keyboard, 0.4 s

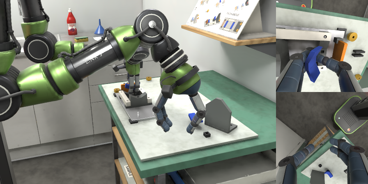R 87 324 586, 0 100 0, -92 0 40, 38, tips 0 -28 145, 12 27 147, -12 27 147. L -41 431 1107, -7 98 18, -28 -19 94, 0, tips 0 -9 133, 12 -11 148, -12 -11 148. Base. Camera 487, -1 37 93, 100 3 0

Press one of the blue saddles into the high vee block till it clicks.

R> a7 f15 w27 i7 e6 j4 x11 thumb 0 5 0 index 0 -4 0 middle 0 -6 0 L> r4 s1 i1 thumb 0 -1 0 middle 0 -2 1
